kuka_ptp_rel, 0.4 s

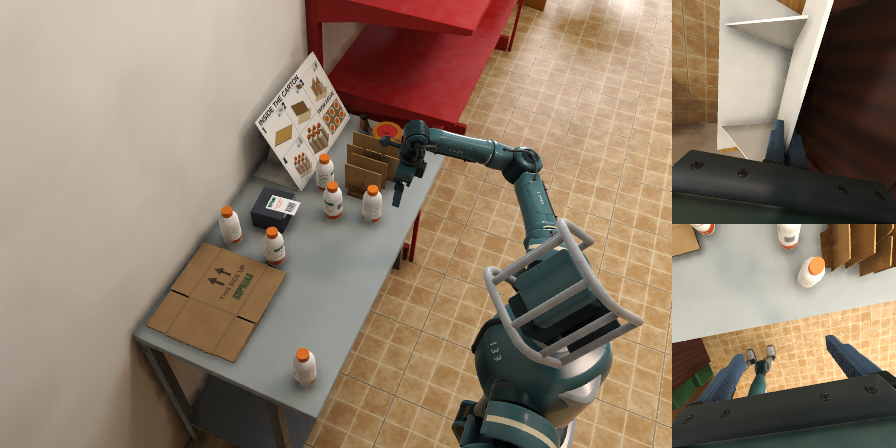R joints 98 68 -79 89 -89 103 -158, 474 -417 1163, 9 0 -100, 0 -100 0, 110. L joints 105 56 -125 67 -104 77 -168, 526 573 1028, 2 50 -87, 2 87 50, 3. Torso joints 478. Base. Camera 186 713 2432, 25 -57 -78, -92 -39 -1

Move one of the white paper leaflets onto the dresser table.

L: PTP_REL {A1 -0.16, A2 0.24, A3 -0.02, A4 0.01, A5 0.19, A6 -0.07, A7 -0.48}
L: GRIP(32.9)
